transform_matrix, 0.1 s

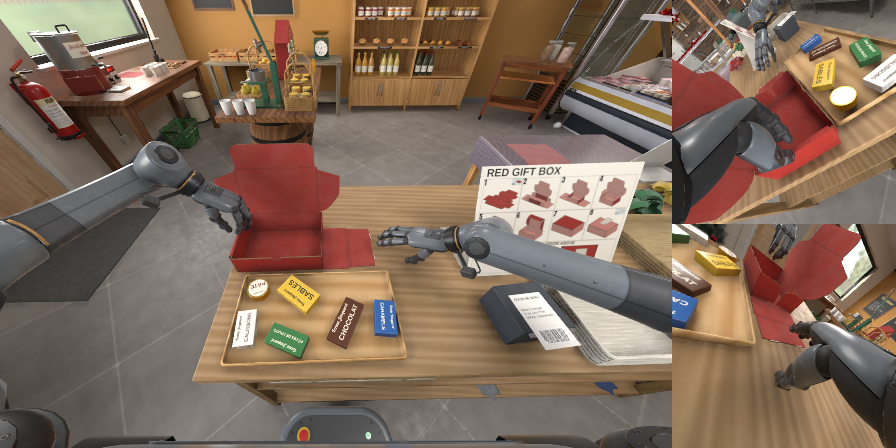R 508 -202 851, 11 17 -98, 52 83 20, 80, tips 17 39 123, 32 132 108, 6 139 113, -21 133 108. L 555 285 927, -2 1 -100, -5 100 1, 17, tips 16 -34 124, 25 -59 124, 6 -76 130, -14 -59 121. Base. Head 0 46. Camera 131 0 1381, 70 0 -72, 0 -100 0
right matrix: -0.846 0.522 0.109 0.508 0.533 0.828 0.172 -0.202 -0.001 0.204 -0.979 0.851; gripper: 0.080; thumb: 0.017 0.039 0.123; index: 0.032 0.132 0.108; middle: 0.006 0.139 0.113; ring: -0.021 0.133 0.108
left matrix: -0.999 -0.046 -0.025 0.555 -0.047 0.999 0.011 0.285 0.024 0.012 -1.000 0.927; gripper: 0.017; thumb: 0.016 -0.034 0.124; index: 0.025 -0.059 0.124; middle: 0.006 -0.076 0.130; ring: -0.014 -0.059 0.121
base: 0.000 0.000 0.000
head: -0.001 0.801

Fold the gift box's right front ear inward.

right matrix: -0.846 0.522 0.110 0.508 0.533 0.828 0.172 -0.202 -0.001 0.204 -0.979 0.851; gripper: 0.081; thumb: 0.017 0.038 0.123; index: 0.031 0.132 0.108; ring: -0.020 0.133 0.107
left matrix: -0.999 -0.047 -0.025 0.555 -0.047 0.999 0.011 0.285 0.024 0.012 -1.000 0.927; gripper: 0.020; thumb: 0.016 -0.032 0.124; index: 0.025 -0.062 0.125; middle: 0.006 -0.077 0.129
